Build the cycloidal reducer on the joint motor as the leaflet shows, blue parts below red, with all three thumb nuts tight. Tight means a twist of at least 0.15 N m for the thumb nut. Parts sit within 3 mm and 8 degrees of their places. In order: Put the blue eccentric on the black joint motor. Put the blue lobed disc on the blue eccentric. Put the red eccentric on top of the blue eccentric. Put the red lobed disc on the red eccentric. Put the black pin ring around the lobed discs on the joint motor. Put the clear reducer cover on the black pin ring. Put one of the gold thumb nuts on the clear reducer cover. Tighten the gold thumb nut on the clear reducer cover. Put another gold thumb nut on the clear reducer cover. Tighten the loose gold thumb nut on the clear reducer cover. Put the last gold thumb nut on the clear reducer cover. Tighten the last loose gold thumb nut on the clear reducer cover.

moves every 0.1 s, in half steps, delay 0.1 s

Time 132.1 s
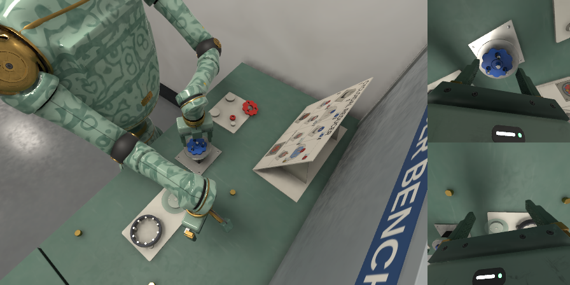C558 R488677296499600500459499409110e433643336 L482674360498600495597503524068e493633433

L556482570502482500491e530486568
L567504584502478502500e518498587
L567516586500476500495e508504591
L567528582500476500500e498506588
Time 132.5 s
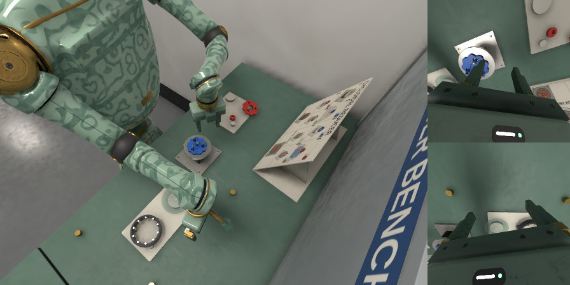C558 R488677296499600500459499409110e433643336 L493671374499600494593503536054e499629446

L565538580502478500495e489506579
L563542580502478500500e483506575
L561544582500478500495
L557542576500480498500
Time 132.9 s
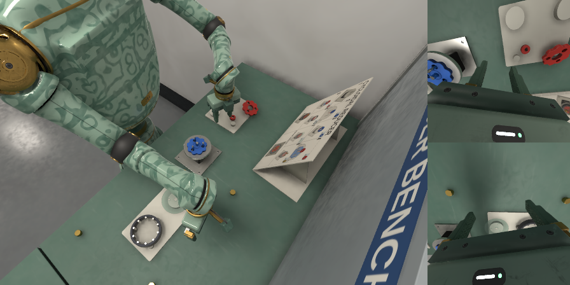C558 R488677296499600500459499409110e433643336 L507679391499600495586503551044e498630463

L554538568500482498500
L541536549500486500500
L524536530500492500500
L509526513500496498500
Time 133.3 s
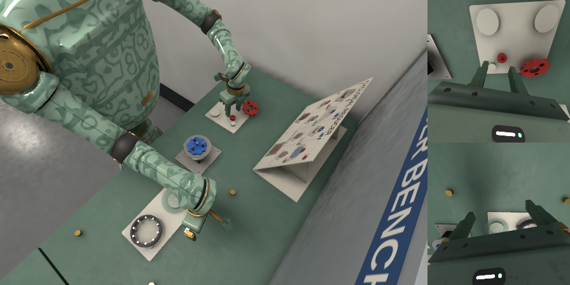C558 R488677296499600500459499409110e433643336 L518687403500600494579504561044e495630474

hold
hold
hold
L498502502500518500500
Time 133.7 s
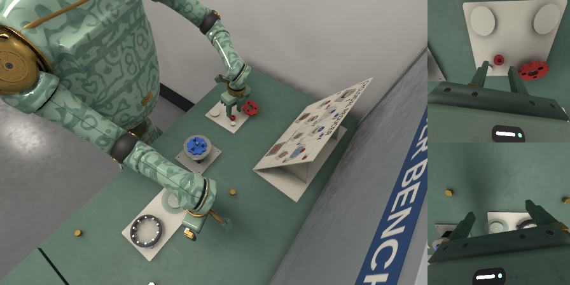C558 R488677296499600500459499409110e433643336 L518690404501600495578503562044e494631475

L498504502500538500500
L498506504500556500500
L500508506500568500500
L500510506500574500500
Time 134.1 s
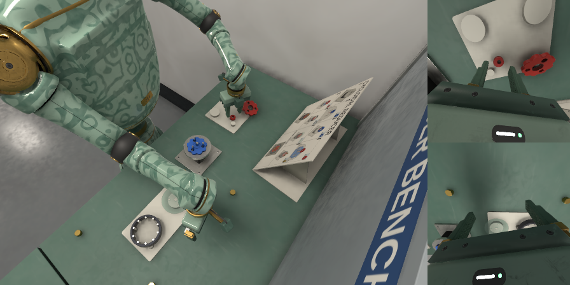C558 R488677296499600500459499409110e433643336 L517691405499600495593503536044e494631475

L499510508500574500500
L500508506500564500500
L502510506500552500500
L500514504500532500500
